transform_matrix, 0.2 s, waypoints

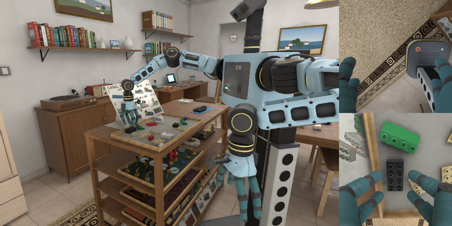R 559 -356 62, 0 1 -100, -68 74 1, 36, tips 18 -26 131, 19 26 131, -19 27 132, -19 -27 131. L 283 343 59, 0 0 -100, 0 -100 0, 112, tips 19 66 131, 19 -66 131, -19 -66 131, -19 66 131. Base. Camera 544 734 421, -19 -94 -27, -98 20 -2
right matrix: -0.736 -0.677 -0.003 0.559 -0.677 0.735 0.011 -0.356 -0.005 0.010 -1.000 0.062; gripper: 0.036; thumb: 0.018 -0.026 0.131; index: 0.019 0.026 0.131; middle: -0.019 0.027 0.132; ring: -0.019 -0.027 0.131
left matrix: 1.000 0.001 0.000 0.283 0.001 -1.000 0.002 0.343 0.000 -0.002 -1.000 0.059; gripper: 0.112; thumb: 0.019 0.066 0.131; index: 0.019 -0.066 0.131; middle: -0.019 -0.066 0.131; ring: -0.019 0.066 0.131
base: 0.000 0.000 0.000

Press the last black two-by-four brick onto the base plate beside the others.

right matrix: -0.735 -0.678 -0.003 0.560 -0.678 0.735 0.010 -0.354 -0.004 0.010 -1.000 0.062; gripper: 0.027; thumb: 0.018 -0.020 0.130; index: 0.019 0.019 0.130; middle: -0.019 0.018 0.130; ring: -0.019 -0.019 0.130
left matrix: 1.000 0.001 -0.001 0.283 0.001 -1.000 0.002 0.343 -0.001 -0.002 -1.000 0.059
